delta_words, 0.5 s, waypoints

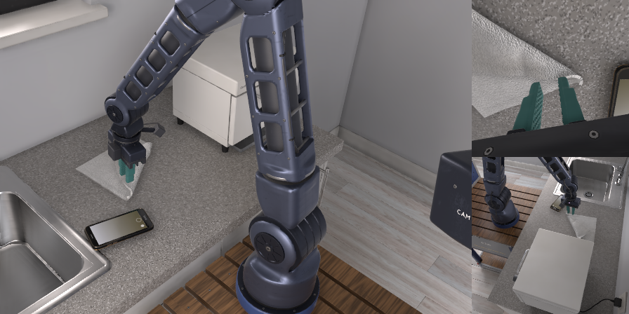R -230 872 1018, -8 100 6, 62 9 -78, 21. Camera 934, 4 61 79, 100 -7 0

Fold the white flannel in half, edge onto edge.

R left 61 down 7 away 141 tipnear 1 ccw 35 tipright 5 close 2
